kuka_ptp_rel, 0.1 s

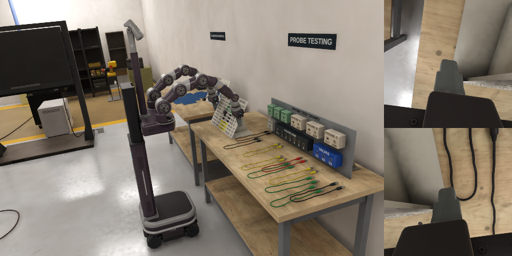R joints 4 52 10 70 2 38 -8, 608 -223 108, 18 1 -98, 3 -100 -1, 0. L joints 5 51 8 76 1 35 -4, 594 229 110, 17 0 -98, 3 -100 0, 0. Torso joints 741. Base. Camera -238 -2029 867, 24 90 -35, 95 -29 -10

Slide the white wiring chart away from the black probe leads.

R: PTP_REL {A1 -0.01, A2 0.04, A3 -0.02, A4 -0.05, A5 -0.01, A6 0.03, A7 0.01}
L: GRIP(0.2)
